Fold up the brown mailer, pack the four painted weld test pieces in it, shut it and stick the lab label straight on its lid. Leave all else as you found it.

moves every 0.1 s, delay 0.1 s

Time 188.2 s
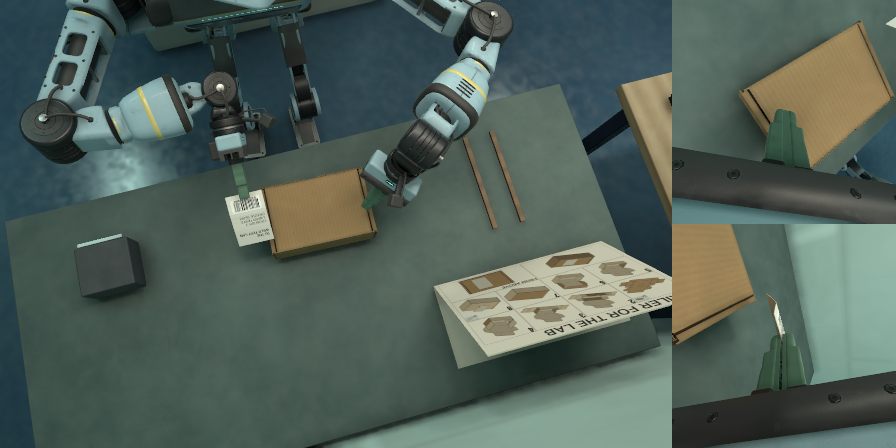C577 R464751322520541411509409461000e384721344 L522761319460586469417480553000e580730402

R552512509e554508501
R551511509e552508505
R540509507e540507506
R520505504e520504504
hold
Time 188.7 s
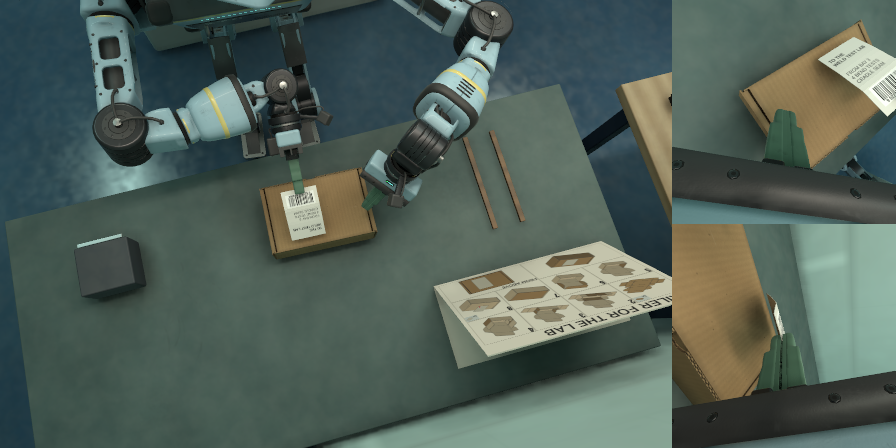C577 R489757326520540411509409461000e407724345 L522762319460586470417480553000e580730402

hold
hold
hold
R499507500 L484502494
R498515501 L468504489
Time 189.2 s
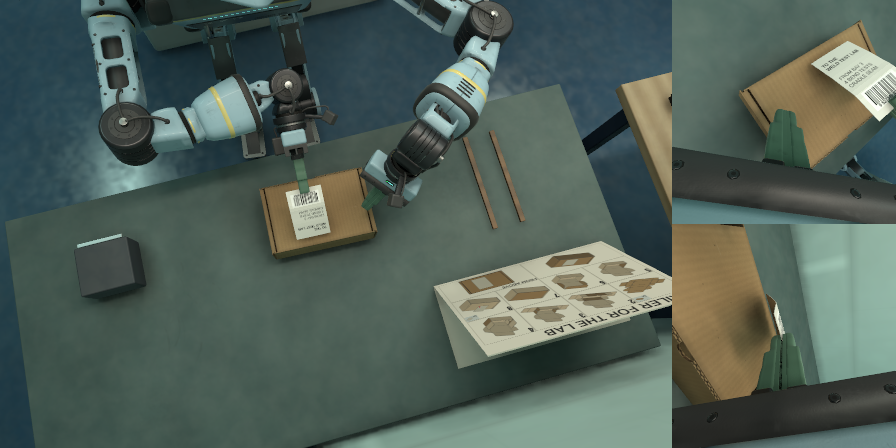C577 R489757326520540411509409461000e407725345 L522761319460586469417480552000e579730401

R497519503 L461505486501500500500e480498476
R498518506 L462504486e480496478
R499517508 L462504487
R498516508 L463507487
R498515507 L465514488
